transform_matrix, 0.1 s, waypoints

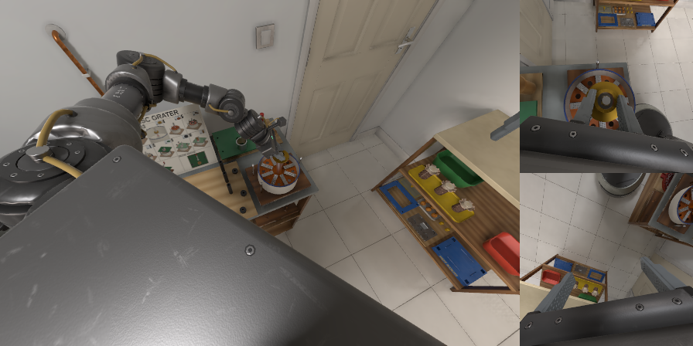R 577 -290 537, 0 0 -100, 0 100 0, 110. L 534 203 211, 35 -45 -82, -79 -62 0, 35. Base. Head 32 59. Camera 108 36 813, 43 27 -86, 53 -85 0
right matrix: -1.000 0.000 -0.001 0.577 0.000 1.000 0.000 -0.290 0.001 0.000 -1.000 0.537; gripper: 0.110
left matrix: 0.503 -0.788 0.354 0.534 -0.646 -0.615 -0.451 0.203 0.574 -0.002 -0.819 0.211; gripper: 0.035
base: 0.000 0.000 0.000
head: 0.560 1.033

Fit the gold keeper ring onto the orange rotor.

right matrix: -1.000 0.000 0.000 0.577 0.000 1.000 0.000 -0.290 0.000 0.000 -1.000 0.537
left matrix: 0.500 -0.794 0.346 0.533 -0.652 -0.608 -0.452 0.204 0.570 0.001 -0.822 0.174; gripper: 0.028
head: 0.558 1.033
